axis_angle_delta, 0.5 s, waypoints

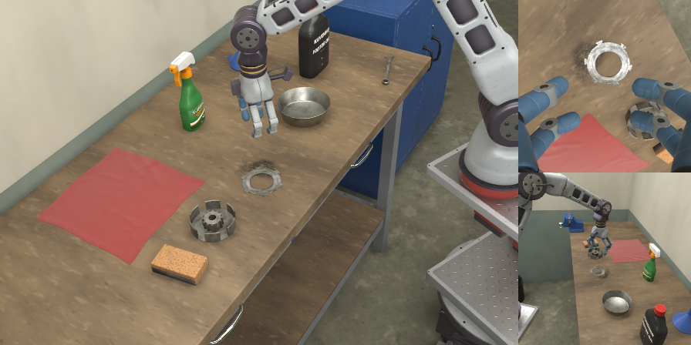R 722 -341 1070, 0 1 -100, 25 97 1, 61, tips 18 -44 146, 18 34 135, -18 34 135, -18 -34 135. Base. Camera 1274 622 1930, -36 -65 -67, -84 54 -7

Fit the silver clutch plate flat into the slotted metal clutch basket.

position: 0.5 -1.1 -8.7; rotation: -0.03 0.04 -1.00 6.4; gripper: 3.6; thumb: 0.0 1.7 -1.5; index: 0.0 -0.8 -0.4; middle: 0.0 -0.8 -0.4; ring: 0.0 0.8 -0.4
base: 0.0 0.0 0.0
